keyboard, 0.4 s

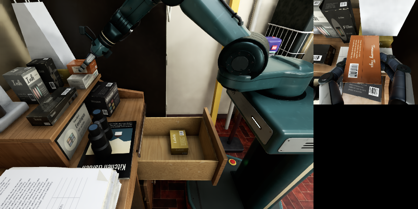R -296 214 566, -77 64 -5, -6 0 100, 57, tips 0 -40 122, 10 32 123, -10 31 123. Camera 709, -2 60 80, 100 3 0

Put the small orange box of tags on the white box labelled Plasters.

> d3 z27 thumb 0 -17 0 index 0 18 0 middle 0 19 0
